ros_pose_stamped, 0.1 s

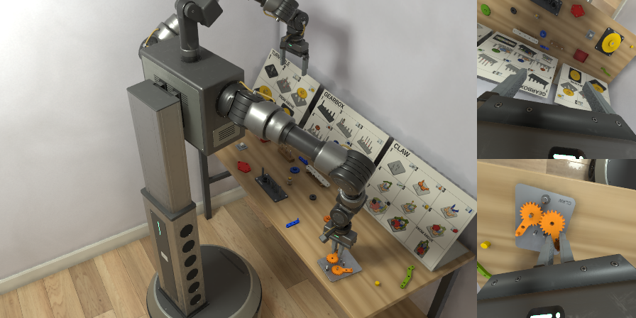R 231 -561 42, 0 -1 -100, -16 99 -1, 13. L 537 -13 460, 0 0 -100, 0 100 0, 110. Base. Camera -776 -1215 1449, 49 59 -64, 75 -66 -2
right_pose: {position: {x: 0.2307, y: -0.5612, z: 0.0417}, orientation: {x: -0.081, y: 0.997, z: -0.003, w: 0.001}}
right_gripper: {position: 0.0127}
left_pose: {position: {x: 0.5372, y: -0.0127, z: 0.4603}, orientation: {x: 0.000, y: -1.000, z: 0.000, w: 0.000}}
left_gripper: {position: 0.1100}
base: {forward: 0.0000, left: 0.0000, turn_left: 0.000}

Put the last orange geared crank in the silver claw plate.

right_pose: {position: {x: 0.2307, y: -0.5611, z: 0.0353}, orientation: {x: -0.081, y: 0.997, z: -0.003, w: 0.001}}
right_gripper: {position: 0.0000}
left_pose: {position: {x: 0.5375, y: -0.0127, z: 0.4602}, orientation: {x: 0.000, y: -1.000, z: 0.000, w: 0.000}}
